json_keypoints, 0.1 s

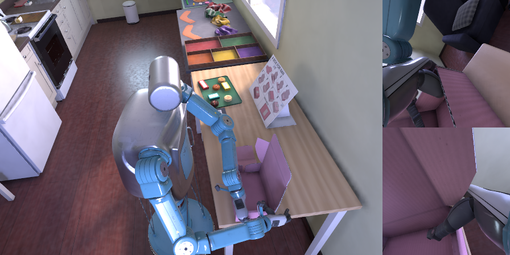R 536 -142 49, 5 86 -51, 95 -19 -24, 96, tips 21 -9 123, 21 104 125, 4 106 126. L 402 -189 24, 32 7 -94, -18 98 1, 5, tips 15 -36 124, 21 -55 126, 4 -56 125. Base. Camera 314 -747 1166, -14 70 -70, 99 10 -9
{"right": {"points": [529.7, -245.0, 109.9, 480.3, -130.4, 62.9, 590.7, -152.9, 35.2], "thumb": [20.8, -8.9, 122.7], "index": [21.3, 103.9, 124.9], "middle": [3.8, 106.3, 125.5]}, "left": {"points": [363.8, -197.1, 137.2, 400.0, -176.3, 24.0, 404.5, -200.7, 23.7], "thumb": [15.1, -35.7, 124.2], "index": [20.9, -54.8, 125.9], "middle": [3.8, -56.0, 125.2]}, "base": [0.0, 0.0, 0.000]}

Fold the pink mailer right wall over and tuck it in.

{"right": {"points": [527.5, -248.1, 115.9, 477.5, -133.6, 69.4, 588.4, -154.6, 43.0], "thumb": [11.9, -6.0, 123.0], "index": [21.3, 105.5, 124.0], "middle": [3.9, 106.5, 125.5]}, "left": {"points": [365.0, -197.0, 136.4, 401.6, -178.3, 23.2, 405.2, -198.0, 22.9], "thumb": [16.2, -47.6, 120.5], "index": [20.1, -45.0, 122.5], "middle": [4.1, -52.2, 123.4]}, "base": [0.1, -0.1, 0.000]}
